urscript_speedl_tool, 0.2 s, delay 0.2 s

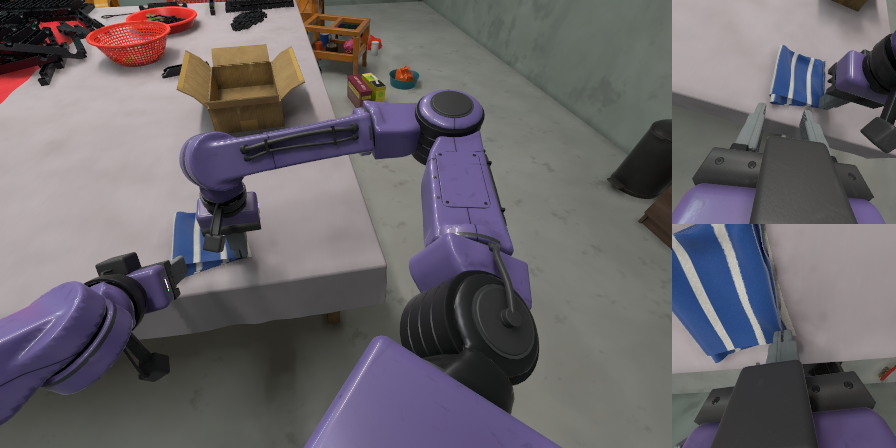R -183 483 380, -5 100 4, 97 4 22, 2. L -266 405 273, -16 64 75, 96 -8 28, 50. Camera 510, 0 74 68, 100 0 0

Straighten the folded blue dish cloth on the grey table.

speedl(in_tool([-0.001, 0.002, -0.001, 0.00, 0.00, 0.00]), a=5) # right
rq_move(255) # right
speedl(in_tool([0.000, 0.000, 0.000, 0.00, 0.00, 0.00]), a=5) # left
rq_move(118) # left
